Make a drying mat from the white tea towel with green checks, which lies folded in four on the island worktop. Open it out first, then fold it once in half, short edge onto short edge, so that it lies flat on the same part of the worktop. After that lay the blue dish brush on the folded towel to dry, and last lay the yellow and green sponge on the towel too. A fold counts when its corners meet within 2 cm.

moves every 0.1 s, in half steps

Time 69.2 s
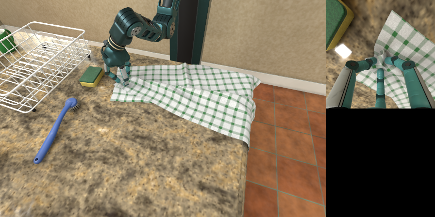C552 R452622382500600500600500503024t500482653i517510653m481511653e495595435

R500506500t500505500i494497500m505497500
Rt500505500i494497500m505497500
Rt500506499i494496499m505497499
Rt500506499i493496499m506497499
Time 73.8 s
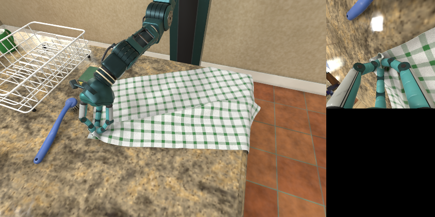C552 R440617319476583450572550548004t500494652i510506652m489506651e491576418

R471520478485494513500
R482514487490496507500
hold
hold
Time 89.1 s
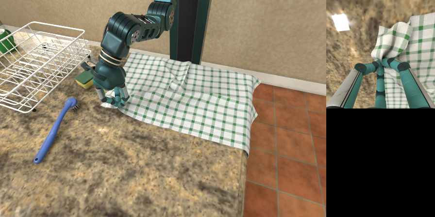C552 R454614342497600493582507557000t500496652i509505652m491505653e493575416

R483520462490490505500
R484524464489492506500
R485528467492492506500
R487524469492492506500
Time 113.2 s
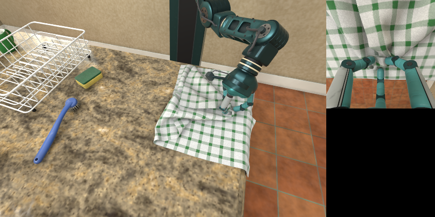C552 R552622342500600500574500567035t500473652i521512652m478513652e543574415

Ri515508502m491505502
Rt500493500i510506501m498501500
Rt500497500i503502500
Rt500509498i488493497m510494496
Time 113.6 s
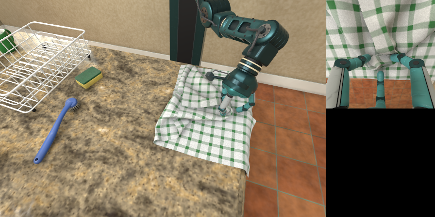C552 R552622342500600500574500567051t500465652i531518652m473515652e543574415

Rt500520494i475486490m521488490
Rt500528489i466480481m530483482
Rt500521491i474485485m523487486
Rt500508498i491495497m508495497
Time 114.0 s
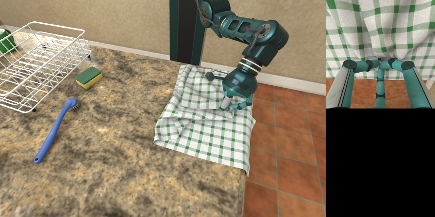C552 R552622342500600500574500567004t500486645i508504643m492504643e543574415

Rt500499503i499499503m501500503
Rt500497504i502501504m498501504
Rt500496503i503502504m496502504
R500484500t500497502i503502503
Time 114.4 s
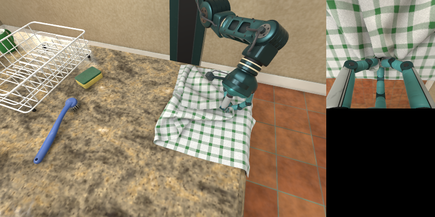C552 R552622342500600500574500567011t500483650i510506648m490506648e543574415

R501464499t500498502i503502503m496502503
R496442499t500498501i503502502m497502502
R483434503t500496502i507504503m493504503
R458446510t500491501i511506502m489506502
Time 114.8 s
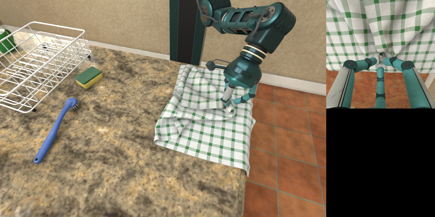C552 R550610342500600500574500567021t500480652i515509652m484509651e543572414

R433472517t500489501i512507501m488507501
R415494522m491505501
R410500523i505503500
R412500522
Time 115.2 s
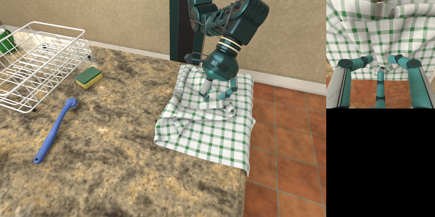C552 R533608347500600500574500567043t500470652i525515652m474515653e534579416

R415500522
R427500520
R443500515
R465500508
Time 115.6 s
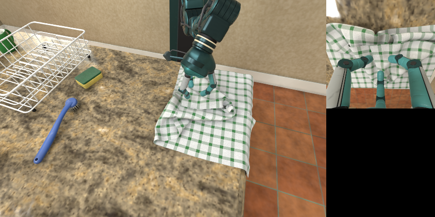C552 R519608350500600500574500567044t500470652i526515652m474515653e526584418

hold
hold
hold
hold
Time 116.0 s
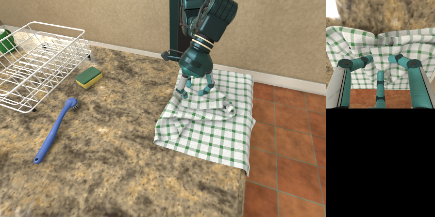C552 R519608350500600500574500567044t500470652i526515652m474515653e525584419

R505522507
R508540512
R508534512
R504512504
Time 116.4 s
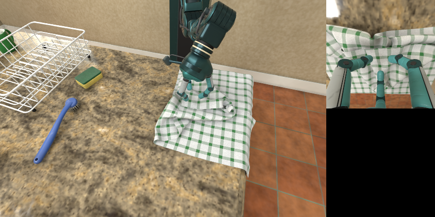C552 R520614352500600500574500567044t500470652i526515652m474515653e526587421

hold
R500504500
R502524504
R505544507
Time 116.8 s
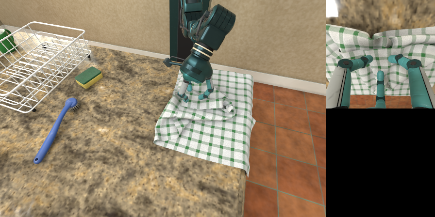C552 R520617353500600500574500567044t500470652i526515652m474515653e526588422

R503546506
R500532503
R500516500
R500508500
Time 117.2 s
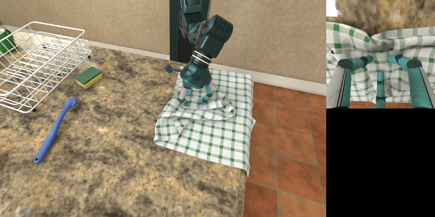C552 R521622353500600500574500567043t500470652i526515652m474515653e526590425

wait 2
Rt500499501
R499504501t500504500i496498500m504498500
hold
Rt500504500m504497500
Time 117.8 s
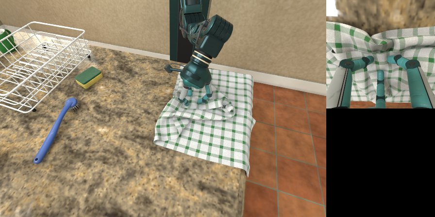C552 R521622353500600499574500567037t500473652i523513652m476514652e526591425

Rt500504500i496498500m504497500
Rt500504500i496498500m504497500
Rt500504500m504497500
Rt500504500i496498500m505497500
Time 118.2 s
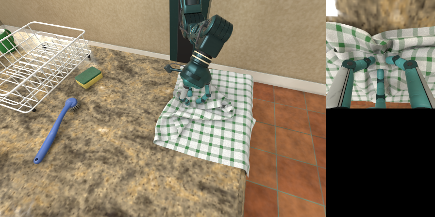C552 R521622353500600499574500567030t500477652i520511652m480512653e526591425

Rt500504500i496498500m505497500
Rt500505500i496498500m505497500
Rt500505500i496497500m505497500
Rt500505500i495497500m506497499
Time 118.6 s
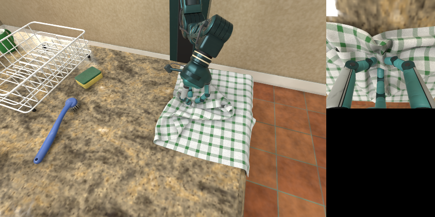C552 R521622353500600499574500567021t500481653i516509653m484509653e526591425

Rt500505500i495497500m506497499
Rt500506500i495497500m506497500
Rt500506499i494497499
Rt500501499i494496499m506497499
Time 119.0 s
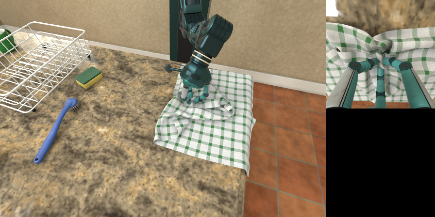C552 R520622353500600499574500567013t500486653i513508654m487507654e526591425

Ri493496499m505497499
Rt500502499i497498498m504498498
Rt500514494i484491490m517490490
Rt500524487i472484478m529483478
Rt500528481i465480468m536479467
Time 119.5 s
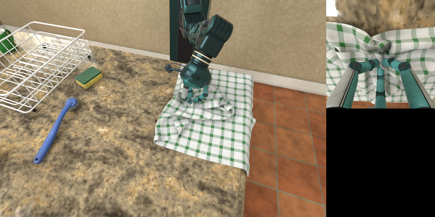C552 R520622353500600500574500567006t500490651i511506653m491505652e526591425

Rt500525483m534480469
Ri466480470
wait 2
R504482504497494500500
R512458508493488499500
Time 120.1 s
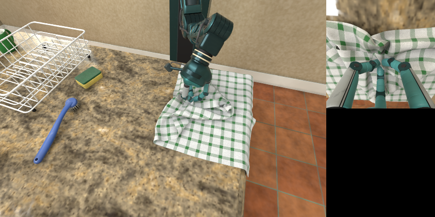C552 R521620354500600498573501569004t500491650i510506652m492505652e526591425

R519436509490482499500
R523426513489480500500
R529424516492482500500
R530434517496484502500
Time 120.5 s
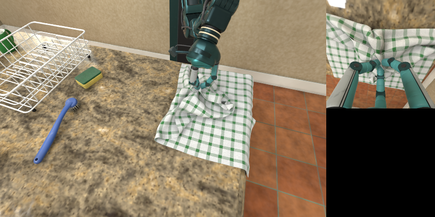C552 R526605356501600491563506577004t500491650i510506652m492505652e528591426

R520458511
R509484505500496500500
hold
hold
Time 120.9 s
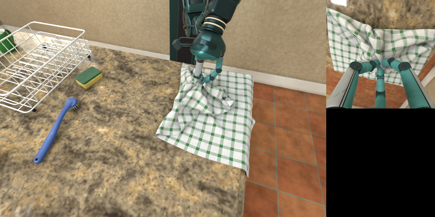C552 R528602357500600491561507579004t500491650i510506652m492505652e529590425

hold
hold
hold
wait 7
R479504502503506500500
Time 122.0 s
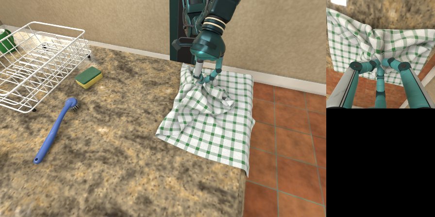C552 R528602357500600491561507579004t500491650i510506652m492505652e529590425

R459510503504512498500
R442514504507516498500
R436516504508518500500
R434518504507518501500
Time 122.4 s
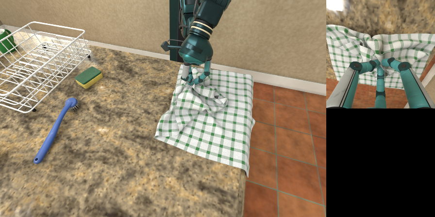C552 R518604358501600496569503573004t500491650i510506652m492505652e524590424

R438520505506518500500
R445526504506516500500
R451532503504512501500
R459538503501508501500
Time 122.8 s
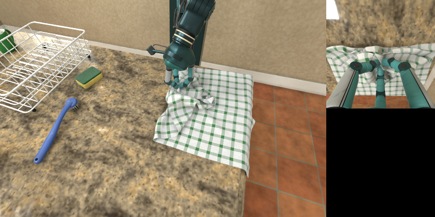C552 R506610359500600500576500565004t500491650i510506652m492505652e519590424

R466540501501506501500
R473542500500506500500
R479542499
R486538501
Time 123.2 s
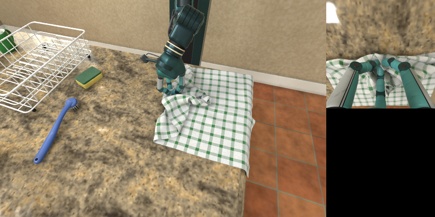C552 R500618359500600500579500562004t500491650i510506652m492505652e516593427

R493530502500502500500i467481471m532481471
Rt500514490i477486481m522487481
R500508500t500494499i498499495m501500495
Rt500480502i514508500m484509500
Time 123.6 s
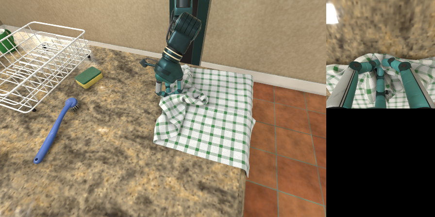C552 R499622359500600500579500561004t500491650i510506652m491505651e516594429

Rt500478503i517510501m481511502
Rt500479503i518510502m480511503
Rt500486502i512507502m490506502
Ri508504501m495503501
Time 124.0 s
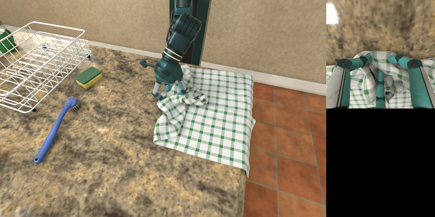C552 R499622359500600500579500561048t500467652i528516652m473516652e516594429

Rt500497500i502501500m499500500
Rt500511497i487492496m512493496
Rt500523493i473485489m524486489
Rt500531487i465480480m533481480
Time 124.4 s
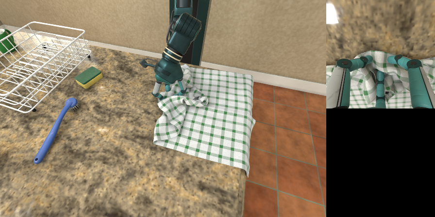C552 R499622359500600500579500561029t500474650i519511649m482510649e516594429

Rt500521491i476486486m523487486
Rt500508498i489494496m510494497
Rt500500502i495497500m502499502
Rt500497503i498499501m499501503
Rt500497503i499499501m498501503
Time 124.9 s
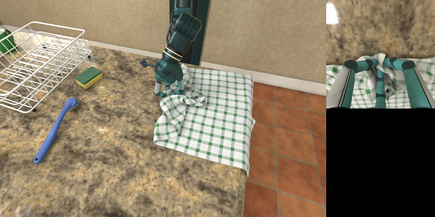C552 R499622359500600500579500561011t500485648i513507649m491505647e516594429

Rt500497502i500500501m497502503
Rt500497502i501501501m496502503
Ri501501501
Ri502501501m496502502
R500488500t500498501i502501501m497502502
R500462500i502501501
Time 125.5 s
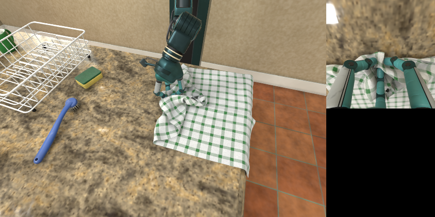C552 R499620359500600500579500561020t500480651i516509651m485509651e516594428

R506438505t500498501m498501501
R516428518500498500500i501501501
R533438536500496500500t500493501i507504501m492504501
R550462555t500490501i510506501m490506501
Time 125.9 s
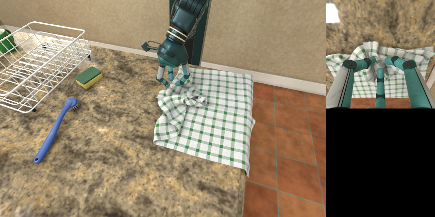C552 R504607364500600499578500562029t500476652i519511652m481511652e517592426

R555482559501496501500
R549492553503496500500
R533494536
R515498516
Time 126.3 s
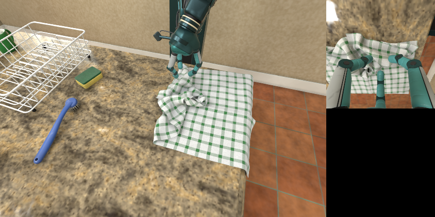C552 R512605373500600500577500564044t500470653i526515652m474515653e522595430

hold
hold
hold
R477500495
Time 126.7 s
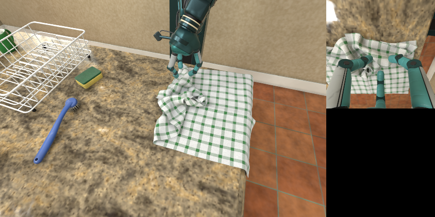C552 R512606373500600500577500564044t500470653i526515652m474515653e522595430

R450502492
R425504487
R415506486
R416512485
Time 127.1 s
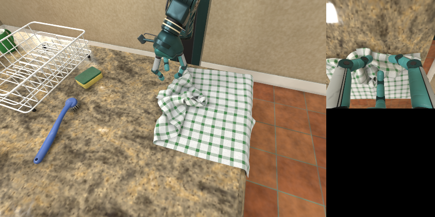C552 R497607371500600501577499564044t500470653i526515652m474515653e515595429

R425520487
R442528490
R457530493
R476520497
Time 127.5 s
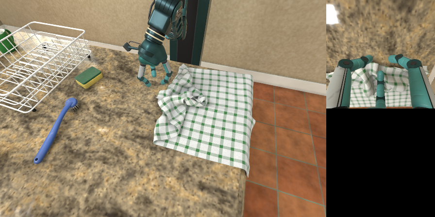C552 R486612369500600501577499564044t500469653i526515652m474515653e509595430

hold
hold
hold
R495508482500500503500
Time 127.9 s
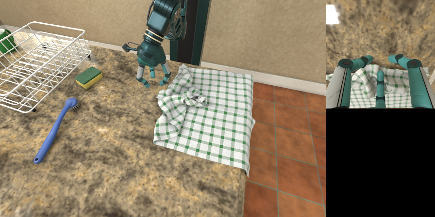C552 R485612369500600500577500564044t500470653i526515652m474515653e508595431

R490516464500500506500
R487524452502500507500
R487526455502500507500
R492528468
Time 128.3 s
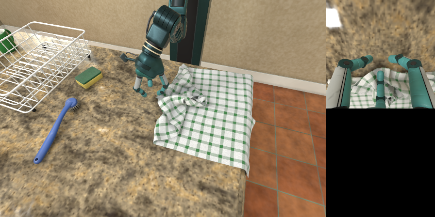C552 R483617360496600502577502564044t500469653i526515652m474515653e508592427

R497528483
R498528496
R497524503
R485514510
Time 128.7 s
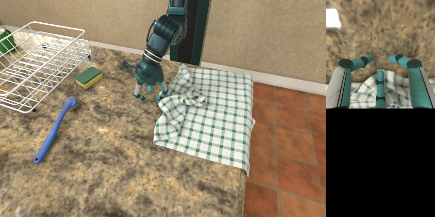C552 R482622359496600502577502564044t500470653i526515652m474515652e508593428

R470506518
R457504526501500501500
R453504530
R452504532
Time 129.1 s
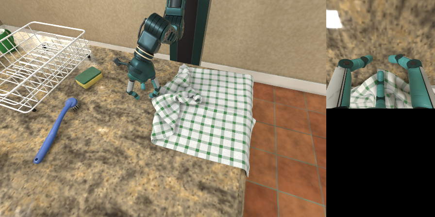C552 R474622364495600501577503564044t500470653i526515652m474515652e505595431

R452504532
R452504529m499500501
R453504530
R456504527
